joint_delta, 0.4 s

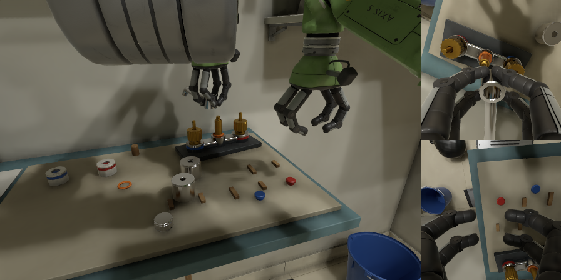R joints -15 -44 84 76 111 158 36, 383 -120 138, 0 0 -100, 0 100 0, 35, tips 19 -26 131, 18 25 131, -18 24 130, -18 -25 131. L joints -18 28 58 14 44 -125 2, 611 28 155, 0 0 -100, -50 86 0, 2, tips 20 8 143, 18 -10 144, -18 -11 145, -18 15 145. Torso joints 786. Base. Camera -35 187 336, 89 -21 -41, -24 -97 -3

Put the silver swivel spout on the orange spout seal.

R500500500501500500500501t500500500i500500500m500499500r500500500 L483504474523496505392498t498490495i500523487m500526486r500473486 B500500500
